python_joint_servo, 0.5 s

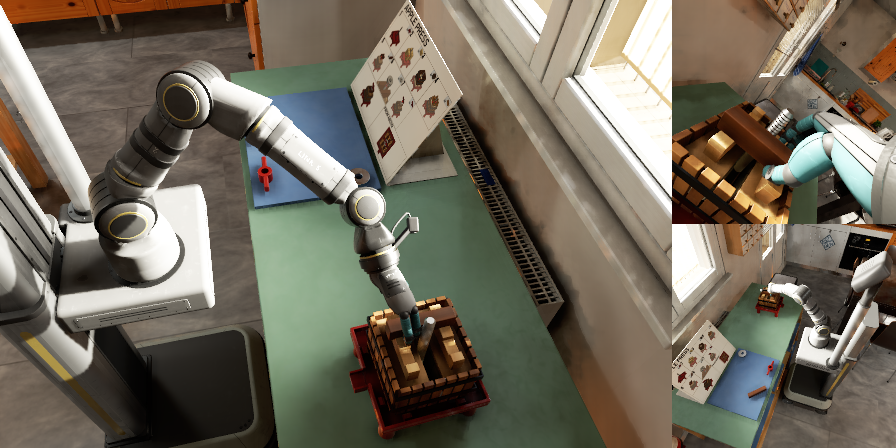R joints -11 33 -41 98 -36 32 96, 505 -290 189, 17 -18 -97, 6 -98 19, 30, tips 14 17 105, 18 59 105, 2 61 106. Torso joints 536. Base. Camera 289 -677 987, 14 61 -78, 98 -22 1
arm.servo_j([-0.199, 0.575, -0.722, 1.703, -0.632, 0.565, 1.676])
arm.gripper.move(0.030)
arm.move_thumb(0.014, 0.017, 0.105)
arm.move_index(0.018, 0.059, 0.105)
arm.move_middle(0.002, 0.061, 0.106)
torso.move(0.536)
base.move(0.000, 0.000, 0.000)

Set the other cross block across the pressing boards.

arm.servo_j([-0.236, 0.476, -0.739, 1.719, -0.647, 0.634, 1.635])
arm.move_thumb(0.013, 0.018, 0.104)
arm.move_index(0.018, 0.060, 0.105)
arm.move_middle(0.003, 0.061, 0.105)
